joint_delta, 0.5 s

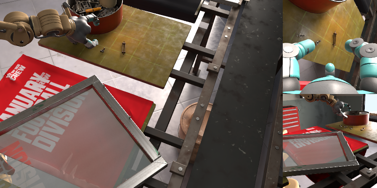R joints 2 33 121 26 48 24, 762 45 133, 68 30 -67, 66 -66 37, 63, tips 0 -42 120, 36 21 120, -36 21 120. Torso joints 113. Camera 542 -850 1001, 27 52 -81, 92 -39 6

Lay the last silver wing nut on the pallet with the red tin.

R501467491502500497501t500500500i500500500m500500500
